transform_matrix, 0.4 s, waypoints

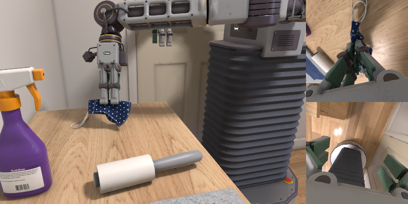R 508 15 990, 0 0 -100, 0 -100 0, 112. L 753 370 886, 9 39 -92, -22 -89 -40, 4. Camera 772 983 1098, -21 -91 -35, -97 23 0
right matrix: 1.000 0.000 -0.003 0.508 0.000 -1.000 -0.002 0.015 -0.003 0.002 -1.000 0.990; gripper: 0.112
left matrix: 0.971 -0.224 0.087 0.753 -0.240 -0.889 0.391 0.370 -0.010 -0.400 -0.916 0.886; gripper: 0.004

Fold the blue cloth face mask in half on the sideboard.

right matrix: 1.000 0.000 -0.001 0.507 0.000 -1.000 -0.001 0.015 -0.001 0.001 -1.000 0.990
left matrix: 0.971 -0.192 0.140 0.759 -0.237 -0.738 0.631 0.380 -0.018 -0.647 -0.763 0.892; gripper: 0.000
